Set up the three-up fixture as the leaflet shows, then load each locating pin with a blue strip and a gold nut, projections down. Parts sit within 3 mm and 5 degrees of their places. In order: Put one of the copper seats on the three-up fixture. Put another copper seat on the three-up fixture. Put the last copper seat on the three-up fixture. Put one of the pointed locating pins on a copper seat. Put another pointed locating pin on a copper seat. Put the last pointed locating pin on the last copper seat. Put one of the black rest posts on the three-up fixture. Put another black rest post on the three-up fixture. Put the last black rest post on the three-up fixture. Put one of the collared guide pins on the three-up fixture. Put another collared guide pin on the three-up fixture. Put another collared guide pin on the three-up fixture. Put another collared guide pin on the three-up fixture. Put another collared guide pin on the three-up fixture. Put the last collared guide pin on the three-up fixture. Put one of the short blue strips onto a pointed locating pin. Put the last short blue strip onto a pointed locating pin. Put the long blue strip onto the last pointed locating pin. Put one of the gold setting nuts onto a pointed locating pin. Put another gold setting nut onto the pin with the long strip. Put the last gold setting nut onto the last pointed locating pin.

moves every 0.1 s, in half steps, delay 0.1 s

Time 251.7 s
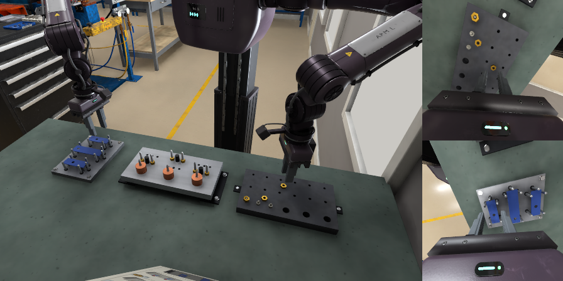C538 R406623423500600500463500407037e379516481 L549624373500600500497500600023e613522392

R500520500498484501500
R501514502498492501500e499518498
R501510502
hold
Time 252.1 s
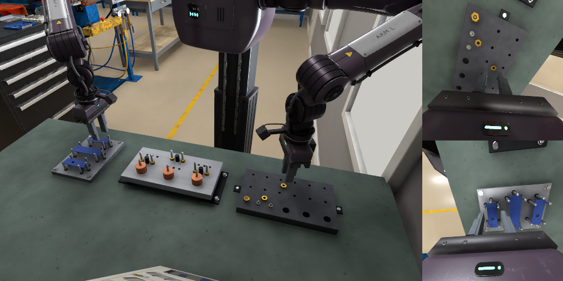C538 R406627422499600500474500403037e379518480 L549624373500600500497500600023e613522392

R501500502500500500500
hold
hold
hold
hold
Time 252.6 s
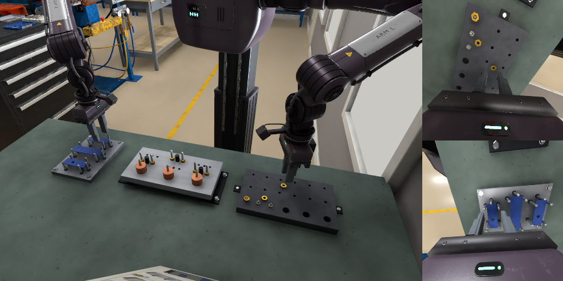C538 R406627422499600500474500403037e379519479 L549625373500600500497500600023e613522392

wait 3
R499500503
R499502503
R498504505
R498504505
R499504503
R499506503
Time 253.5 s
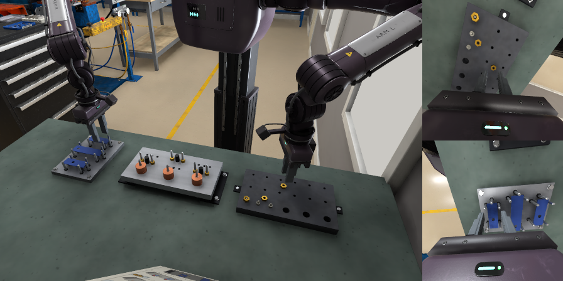C538 R406628423499600500474500403037e379519480 L549625373500600500497500600023e613522392

R500508504
R500508504
R501506502499500498500
R501506502
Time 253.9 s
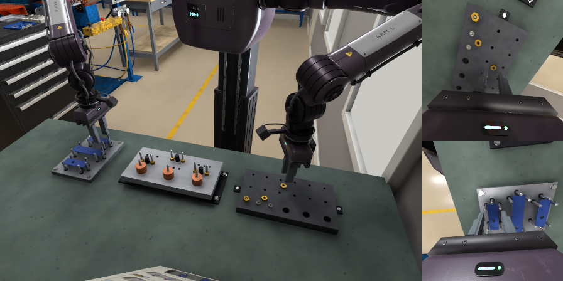C538 R405630423499600500474500403037e379520479 L549625373500600500497500600023e613522392

R502508504
R502508504
R501508502
R501506502
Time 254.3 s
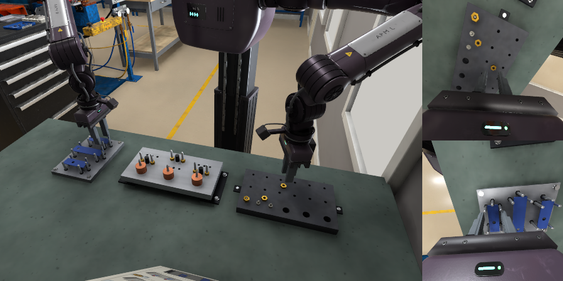C538 R406632423500600500474500404037e379521479 L549625373500600500497500600023e613522392

R499504503
R498502501
hold
hold
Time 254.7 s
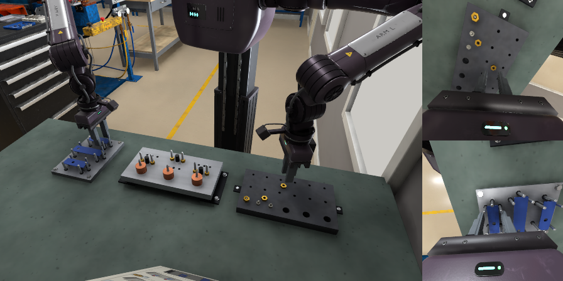C538 R405633423500600500474500404037e380522479 L549625373500600500497500600023e613522392

hold
hold
R501498502
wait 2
R502500499500500500463
hold
R501498502
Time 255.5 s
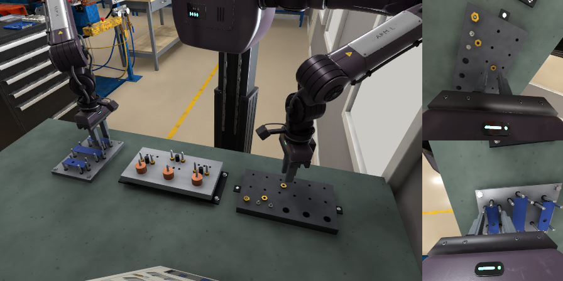C538 R406633423500600500474500403037e380522478 L549624373500600500497500600023e613522392

hold
hold
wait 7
R501496502
R501490502
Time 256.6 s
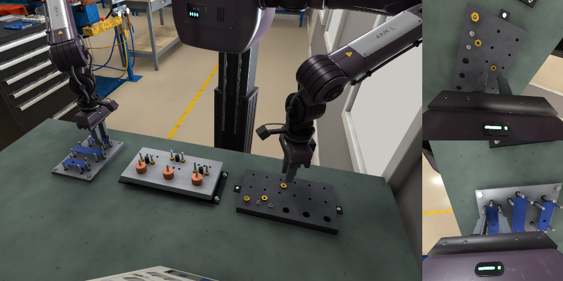C538 R406633423500600500474500404024e380522478 L549625373500600500497500600023e613522392

R501486502
R499484503
R499484503
R501482502
